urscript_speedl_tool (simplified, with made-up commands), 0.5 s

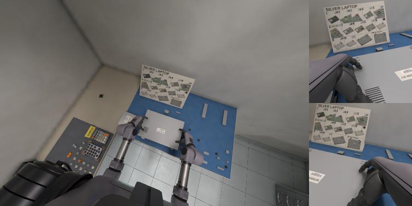R 198 869 56, -42 89 18, 43 2 90, 58, tips 17 -4 125, 25 94 126, 5 44 74, -11 40 66, -27 38 60. L -83 870 153, 44 89 -14, -22 -4 -98, 58, tips 15 4 125, 25 -95 126, 5 -44 74, -11 -40 66, -27 -38 59. Base. Head 19 69. Camera 1710, 0 93 36, 100 0 0

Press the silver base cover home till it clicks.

right: speedl(in_tool([-0.002, 0.001, 0.004, 0.00, 0.00, 0.00]), a=5)
right: rq_move(108)
right: set_thumb([-0.003, 0.002, -0.001])
right: set_index([0.000, 0.000, 0.000])
right: set_middle([0.000, 0.000, 0.000])
right: set_ring([0.000, 0.000, 0.000])
right: set_little([0.000, 0.000, 0.000])
left: speedl(in_tool([-0.002, 0.000, 0.004, 0.00, 0.00, 0.00]), a=5)
left: rq_move(105)
left: set_thumb([0.002, -0.002, -0.003])
left: set_index([0.000, -0.001, -0.003])
left: set_middle([0.000, 0.000, 0.000])
left: set_ring([0.000, 0.000, 0.000])
left: set_little([0.000, 0.000, 0.000])
set_base([0.000, 0.000, 0.000])
set_head([0.00, 0.00])
